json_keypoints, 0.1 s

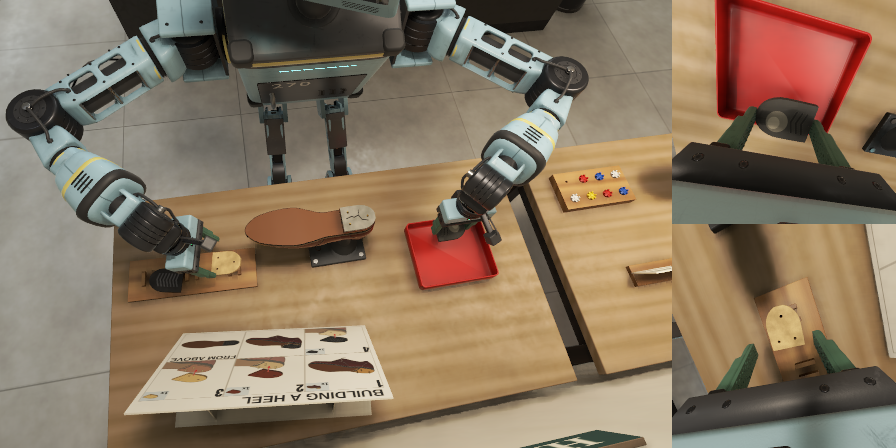R 478 -287 875, 2 34 -94, 99 -15 -3, 76. L 493 285 889, 0 0 -100, 1 -100 0, 72. Base. Camera 787 -106 1751, -37 12 -92, 17 98 6
{"right": {"points": [475.8, -328.1, 987.7, 431.0, -280.1, 876.5, 525.5, -294.2, 873.4]}, "left": {"points": [492.8, 285.0, 1008.8, 493.1, 239.4, 888.8, 492.1, 330.9, 888.9]}, "base": [0.0, 0.0, 0.000]}

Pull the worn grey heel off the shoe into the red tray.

{"right": {"points": [476.0, -327.7, 988.0, 431.2, -279.8, 876.7, 525.7, -293.8, 873.7]}, "left": {"points": [496.7, 293.5, 974.8, 497.3, 252.3, 854.9, 496.5, 334.2, 854.8]}, "base": [-0.2, 0.0, 0.000]}
